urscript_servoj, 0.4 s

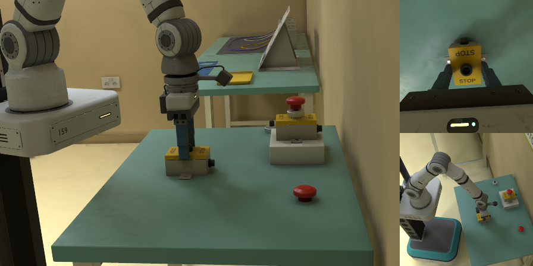R joints 7 33 117 0 30 -28, 523 -54 50, 0 0 -100, 36 -93 0, 57. Torso joints 538. Camera 1097 -953 382, -50 82 -27, 86 50 -7
servoj([0.1148, 0.5702, 2.0484, -0.0016, 0.5218, -0.4849])
rq_move(123)
set_torso([0.538])

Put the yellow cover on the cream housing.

servoj([0.1149, 0.5705, 2.0486, -0.0010, 0.5209, -0.4855])
rq_move(94)
